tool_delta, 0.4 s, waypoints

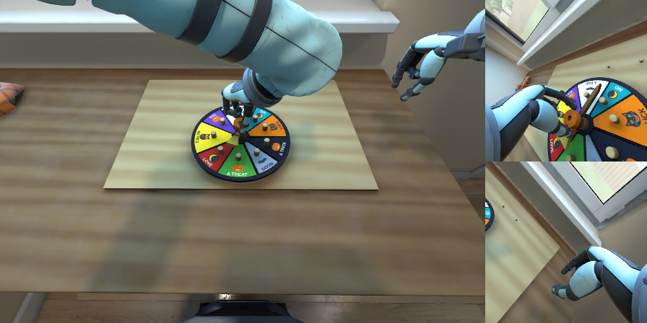R 291 232 310, -1 100 0, 0 0 100, 14, tips 13 21 105, 13 58 106, 5 37 62. L -6 300 293, 0 100 0, 81 0 -59, 7, tips -4 -24 104, 28 -51 105, 6 -37 60. Base. Head 0 35. Camera 1155, 0 84 54, 100 0 0

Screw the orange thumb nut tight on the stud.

R500500500500500500501t500500500i500500500m500500499 L500500500500500500514t516509500i486491500m500500499 B500500500
